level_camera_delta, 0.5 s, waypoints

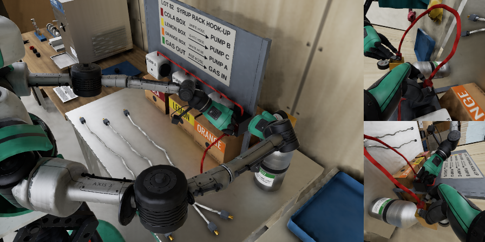R 258 629 617, 50 77 40, -62 0 78, 6, tips 17 32 123, 16 62 125, 6 45 62, -10 43 56, -22 42 51. L 163 708 734, 50 79 36, -60 1 80, 5, tips 19 -34 124, 16 -64 125, 7 -45 62, -10 -43 56, -22 -42 51. Base. Camera 944, -1 67 74, 100 1 0

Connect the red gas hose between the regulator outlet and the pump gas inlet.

R496500496500501500494t503538480i507460477m500500500r500499500l501499500 L498502499501498499495t502460478i509542476m500500500r500501500l501501500 B501500501
